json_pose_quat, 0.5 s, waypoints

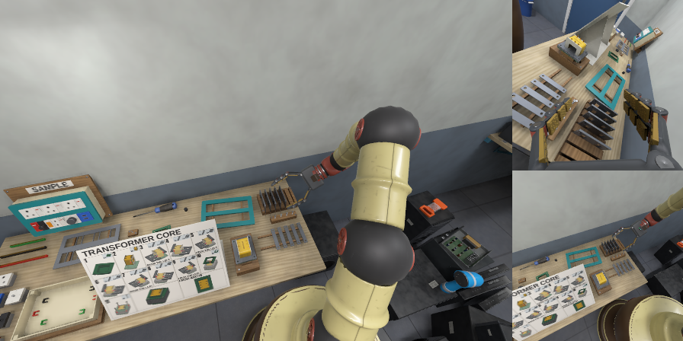R 538 -54 910, -3 83 -55, 76 38 53, 106. Base. Camera 55 170 1671, 64 -15 -75, -22 -97 0
{"arm": {"position": [0.538, -0.054, 0.910], "rotation": [0.210, -0.361, -0.804, -0.423], "gripper": 0.106}, "base": [0.000, 0.000, 0.000]}

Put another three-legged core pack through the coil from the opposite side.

{"arm": {"position": [0.588, -0.100, 0.866], "rotation": [0.404, -0.469, -0.612, -0.493]}}
